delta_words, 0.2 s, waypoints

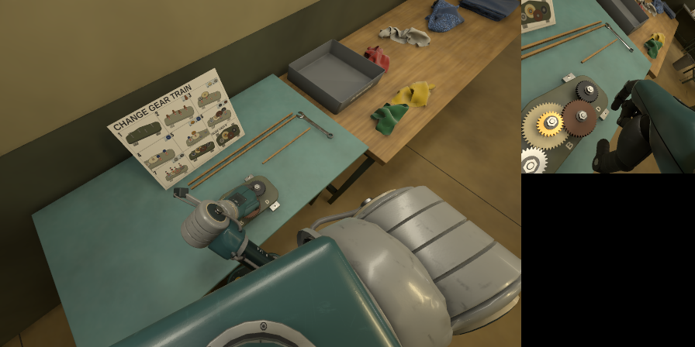R -60 587 180, -1 100 0, 58 1 81, 30, tips 16 16 107, 16 78 108, 6 44 74, -10 40 66, -21 39 60. Base. Camera 1614, 0 89 45, 100 0 0

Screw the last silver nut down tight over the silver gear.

R right 4 up 2 away 2 tipaway 0 close 1t499500500i500500500m500500500r500500500l500500500 B500500500
